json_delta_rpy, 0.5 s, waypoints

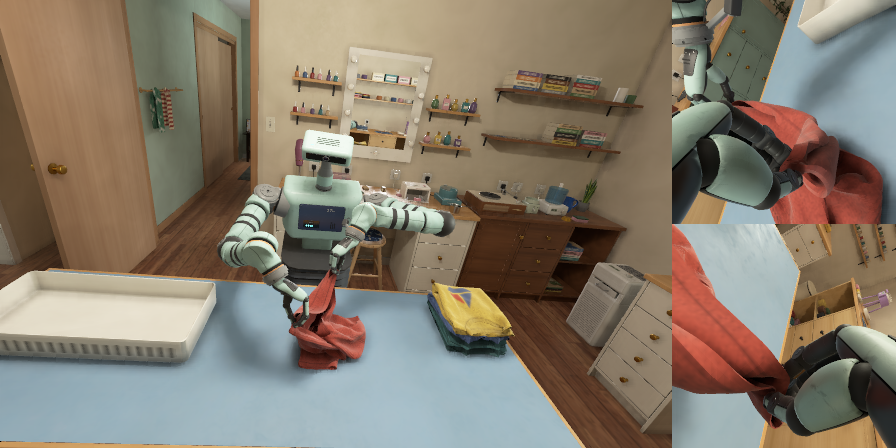R 684 -86 968, 31 -1 -95, 28 96 8, 0, tips 14 39 101, 18 49 104, 3 46 103. L 466 41 986, 8 0 -100, -69 72 -6, 0, tips 12 -39 102, 17 -48 105, 4 -45 104. Base. Camera 1281 -91 1514, -91 12 -41, 8 99 11

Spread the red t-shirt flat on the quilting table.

{"right": {"position": {"x": -23.8, "y": -8.7, "z": 59.2}, "rotation": {"roll": 2.6, "pitch": -0.8, "yaw": -5.4}, "thumb": {"thumb_x": 1.0, "thumb_y": 12.4, "thumb_z": -5.9}, "index": {"index_x": -1.5, "index_y": -11.0, "index_z": -4.2}, "middle": {"middle_x": 0.3, "middle_y": -2.9, "middle_z": -1.5}}, "left": {"position": {"x": 3.6, "y": 27.3, "z": 47.5}, "rotation": {"roll": 0.1, "pitch": -3.5, "yaw": 0.8}, "thumb": {"thumb_x": 2.9, "thumb_y": -12.8, "thumb_z": -6.5}, "index": {"index_x": -0.2, "index_y": 13.3, "index_z": -5.7}, "middle": {"middle_x": 0.5, "middle_y": 3.4, "middle_z": -2.2}}, "base": {"forward": -0.1, "left": 0.0, "turn_left": 0.0}}
